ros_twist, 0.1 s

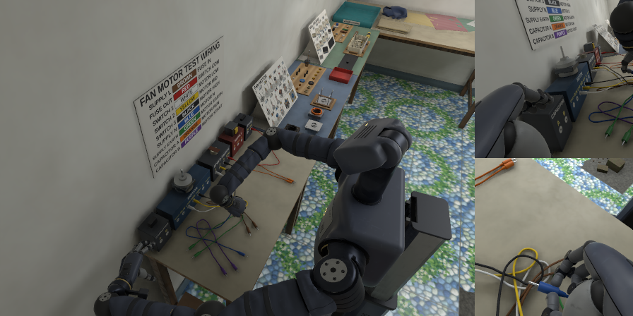R 494 -141 66, 42 -32 -85, -90 -27 -34, 1, tips 18 34 106, 19 56 108, 7 45 63, -10 43 56, -22 42 51. L 638 242 153, -16 -58 -80, -44 76 -47, 96, tips 15 12 123, 21 -106 124, 4 -106 125, -13 -107 122, -28 -104 102. Camera 188 613 1166, 25 -67 -70, -93 -37 1

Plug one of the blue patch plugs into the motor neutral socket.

right_twist: {linear: {x: 0.060, y: -0.039, z: 0.004}, angular: {x: 0.04, y: -0.09, z: 0.61}}
right_gripper: {position: 0.000}
right_thumb: {thumb_x: 0.000, thumb_y: 0.000, thumb_z: 0.000}
right_index: {index_x: 0.000, index_y: 0.000, index_z: 0.000}
right_middle: {middle_x: 0.000, middle_y: 0.000, middle_z: 0.000}
right_ring: {ring_x: 0.000, ring_y: 0.000, ring_z: 0.000}
right_little: {little_x: 0.000, little_y: 0.000, little_z: 0.000}
left_twist: {linear: {x: 0.000, y: 0.000, z: 0.000}, angular: {x: 0.00, y: 0.00, z: 0.00}}
left_gripper: {position: 0.096}
left_thumb: {thumb_x: 0.000, thumb_y: 0.000, thumb_z: 0.000}
left_index: {index_x: 0.000, index_y: 0.000, index_z: 0.000}
left_middle: {middle_x: 0.000, middle_y: 0.000, middle_z: 0.000}
left_ring: {ring_x: 0.000, ring_y: 0.000, ring_z: 0.000}
left_little: {little_x: 0.000, little_y: 0.000, little_z: 0.000}
